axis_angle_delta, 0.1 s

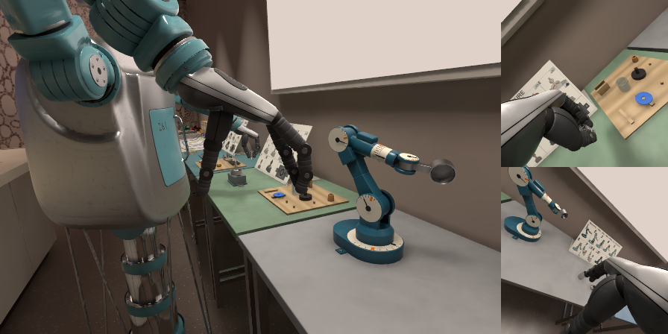R 346 -434 1163, 0 0 -100, 100 0 0, 96, tips 15 -12 123, 21 106 124, 4 106 125. L 324 492 1019, 0 0 -100, -94 -34 0, 6, tips 16 -35 125, 21 -57 126, 4 -55 125. Base. Camera 359 -775 1264, -3 97 -23, 100 2 -7

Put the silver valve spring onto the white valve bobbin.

right position: 0.0 0.0 0.0
left position: -2.9 4.9 -0.1; rotation: 0.86 0.49 0.16 0.2; gripper: 0.0; thumb: 0.0 -0.6 -0.1; index: 0.0 0.4 -0.1; middle: 0.0 0.2 -0.1
base: 0.0 0.0 0.0
